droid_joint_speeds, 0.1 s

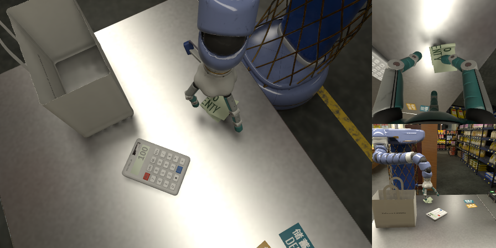R joints -4 31 -26 3 -1 -33 -105, 705 346 61, 5 1 -100, -94 32 -5, 90, tips 0 -37 151, 22 13 147, -84 49 139. Torso joints 527. Camera 871 581 671, -13 -32 -94, -88 47 -4

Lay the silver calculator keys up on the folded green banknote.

[-0.24, -0.01, 0.20, 0.07, 0.07, -0.12, 0.50, 0.36, 0.000, 0.000, 0.000, 0.000, 0.000, 0.000, 0.000, 0.000, 0.000, 0.000]
